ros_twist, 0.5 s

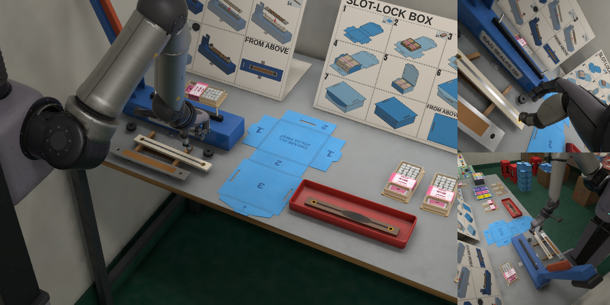R 427 -175 78, 0 0 -100, 100 -3 0, 32, tips 12 17 104, 20 62 105, 5 62 105, -8 34 55. Camera -685 -938 1239, 64 39 -67, 49 -87 -3

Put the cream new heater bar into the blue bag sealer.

twist: {linear: {x: -0.006, y: 0.095, z: -0.060}, angular: {x: -0.01, y: 0.00, z: 0.00}}
gripper: {position: 0.032}
thumb: {thumb_x: 0.000, thumb_y: 0.000, thumb_z: 0.000}
index: {index_x: 0.000, index_y: 0.000, index_z: 0.000}
middle: {middle_x: 0.000, middle_y: 0.000, middle_z: 0.000}
ring: {ring_x: 0.000, ring_y: 0.000, ring_z: 0.000}
